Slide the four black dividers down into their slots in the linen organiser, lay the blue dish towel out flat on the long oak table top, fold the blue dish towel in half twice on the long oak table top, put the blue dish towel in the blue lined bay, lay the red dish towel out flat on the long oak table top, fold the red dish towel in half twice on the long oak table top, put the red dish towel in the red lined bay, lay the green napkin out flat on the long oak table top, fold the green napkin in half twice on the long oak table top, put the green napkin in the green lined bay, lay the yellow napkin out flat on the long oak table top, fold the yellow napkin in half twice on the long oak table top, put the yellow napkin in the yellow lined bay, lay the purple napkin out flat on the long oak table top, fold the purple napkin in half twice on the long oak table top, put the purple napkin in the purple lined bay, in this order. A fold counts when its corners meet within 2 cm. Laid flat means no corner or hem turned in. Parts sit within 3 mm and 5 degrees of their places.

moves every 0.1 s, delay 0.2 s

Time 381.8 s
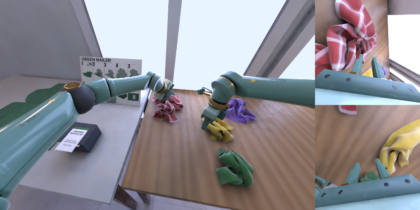C542 R559602325500600500573500568045e611530276 L525603381552575542558434547026e443550311 E508542

hold
hold
L501500500500500500503
L502502500
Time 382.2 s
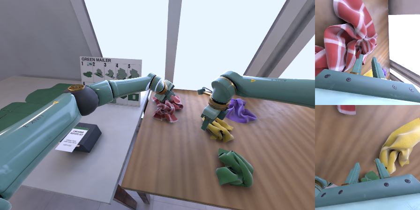C542 R559602325500600499574500567045e611530276 L525604382552575542558433547026e444551311 E508542

L504505501
L505507503
L505508503
L505508503
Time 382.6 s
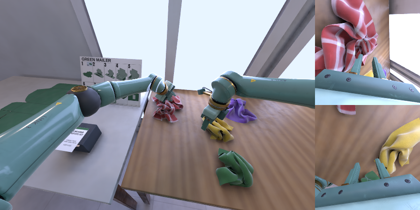C542 R559602325500600499574500567045e611530276 L527606383552575542558433547029e446552310 E508542

L505508504
L505507503
L504506502
L503503501
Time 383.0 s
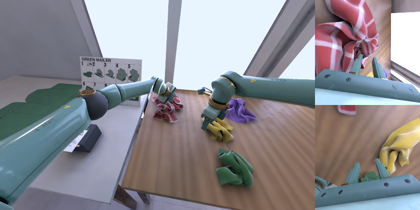C542 R559602325500600499574500567045e611530276 L529610384552575542558434547029e451554309 E508542

L501501501
hold
hold
hold
